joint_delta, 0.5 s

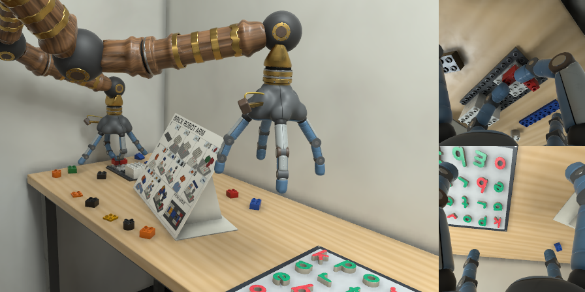R joints -73 50 77 95 -50 -103 -103, 630 26 269, 0 0 -100, 0 100 0, 195, tips 0 -110 179, 109 0 179, 0 109 179, -109 0 179. L joints -54 -53 76 78 55 -71 -93, 188 815 44, 0 0 -100, -58 82 0, 18, tips 0 19 163, 138 0 165, 0 -19 163, -133 0 168. Torso joints 584. Base. Camera 429 -851 540, 10 96 -25, 99 -9 5

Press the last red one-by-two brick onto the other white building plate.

Rt500500500 L495503502489500504501485t500497498i501500499m500504498r495500495 B500500500
